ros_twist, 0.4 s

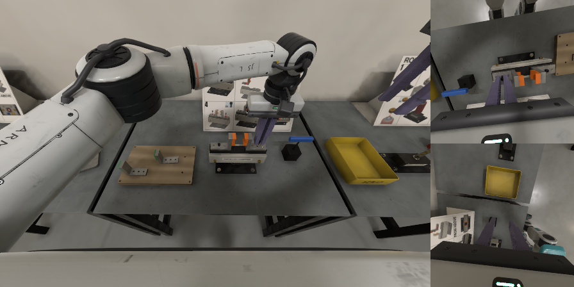R 427 -422 1158, 0 0 -100, -100 1 0, 40. L 450 -150 991, 0 0 -100, 2 100 0, 9. Base. Head 0 52. Camera 145 0 1364, 62 0 -79, 0 -100 0

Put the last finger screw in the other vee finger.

right_twist: {linear: {x: 0.000, y: 0.000, z: 0.000}, angular: {x: 0.00, y: 0.00, z: 0.00}}
right_gripper: {position: 0.040}
left_twist: {linear: {x: 0.000, y: -0.003, z: -0.021}, angular: {x: 0.00, y: 0.00, z: 0.00}}
left_gripper: {position: 0.006}
cmd_vel: {linear: {x: 0.000, y: 0.000}, angular: {z: 0.000}}
head: {pan: 0.00, tilt: 0.00}
